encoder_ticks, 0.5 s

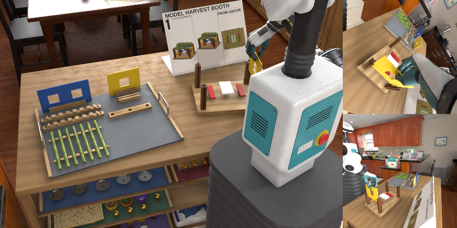R joints 34 42 87 73 -102 -67, 499 -404 209, 14 -8 -99, 28 96 -3, 0, tips 15 40 125, 21 55 125, 4 52 125, -12 50 121, -27 51 109. Torso joints 455. Base. Camera -496 653 1076, 65 -41 -64, -55 -84 -2
2435,2528,3032,2881,891,1286,0,15,40,125,21,55,125,4,52,125,-12,50,121,-27,51,109,455,0,0,2048

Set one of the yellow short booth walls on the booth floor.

2422,2522,3026,2873,904,1273,0,14,72,109,20,33,113,5,44,120,-12,47,120,-27,51,109,455,0,0,2048
